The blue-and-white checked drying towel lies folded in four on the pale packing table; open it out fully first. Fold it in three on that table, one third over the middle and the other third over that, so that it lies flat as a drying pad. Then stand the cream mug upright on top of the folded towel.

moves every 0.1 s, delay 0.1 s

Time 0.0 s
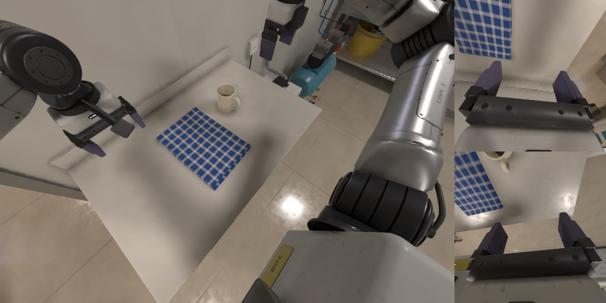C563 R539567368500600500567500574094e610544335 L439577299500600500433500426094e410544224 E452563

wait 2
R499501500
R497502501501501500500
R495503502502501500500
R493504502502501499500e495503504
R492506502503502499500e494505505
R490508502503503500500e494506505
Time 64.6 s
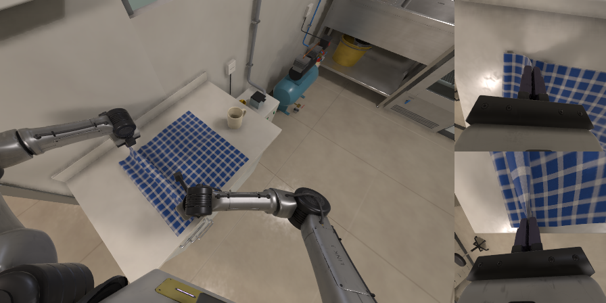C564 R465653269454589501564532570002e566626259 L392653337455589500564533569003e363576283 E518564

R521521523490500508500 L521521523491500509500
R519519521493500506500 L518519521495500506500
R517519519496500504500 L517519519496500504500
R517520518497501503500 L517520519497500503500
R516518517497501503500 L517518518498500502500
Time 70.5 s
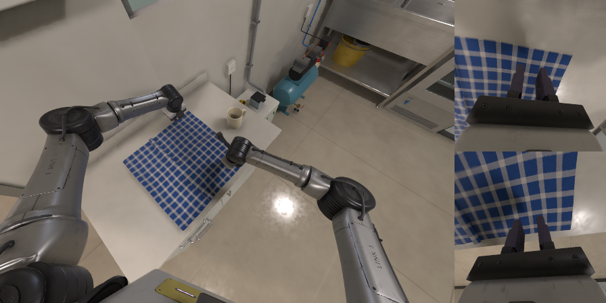C564 R499661313484597516568499574017e578610266 L434661373484597516568499573015e394586306 E518564

R457503473495500493500 L480504450494500493500e457493475
R457504473494500493500 L480504450494500493500
R457504474494500494500 L480503451494500494500
R457503474495500494500 L480504451494500494500
R459504474495500494500 L481505452495500493500
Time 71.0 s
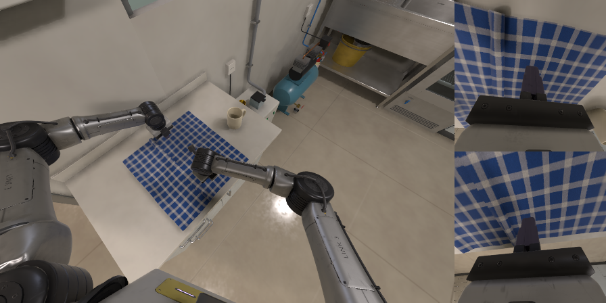C564 R475663298496600506568498573000e555612270 L424663346495600506568499573000e372583291 E518564

R461506475495500494500e457501500 L481506455495500494500
R469512477497500496500 L482512464496500496500
R479517482 L484517476
R489517488 L490518485
R494514493 L495515492
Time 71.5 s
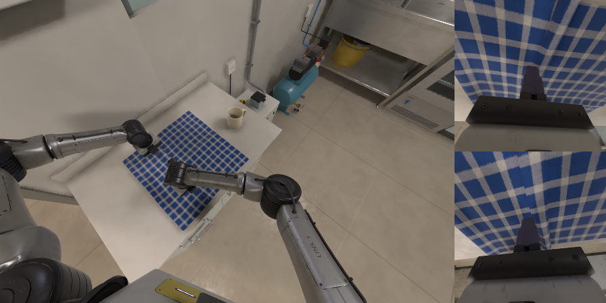C564 R460670287502600501568498573000e539615268 L415670329501600501568498574000e362582281 E518564

R497512498 L498512498
R500511500 L499511500
R501507500 L500507500
R501503500500500500513 L501502500500500500513
R503502502 L502502502
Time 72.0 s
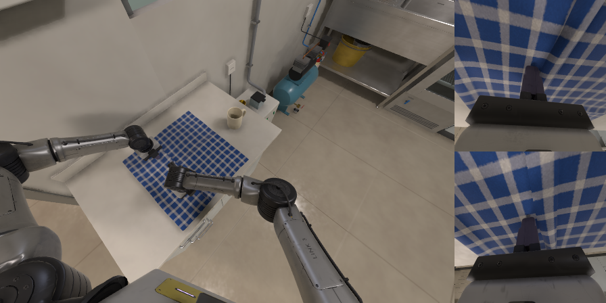C564 R459674287501600502568498574000e538617267 L414674329501600501568498574000e363584281 E518564

R505502505500500500527 L504502505500500500527
R507502506 L506502506
R507502506500500500538 L505502505500500500529
R506502506 L504502504e505500506
R506502505500500499534 L505502504500500500525e505500506
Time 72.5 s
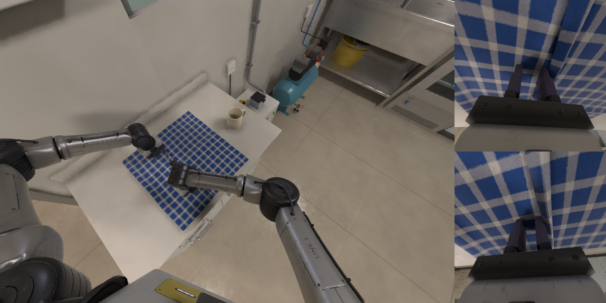C564 R462674290501600501568498574029e540617267 L417674332502600501568498574037e365584284 E518564

R506502504 L505502504e505501506
R506502504500500500529 L505502504500500500520
R506503504 L505502504
R506503505500500499524 L504502504500500500518
R506502504 L505502504
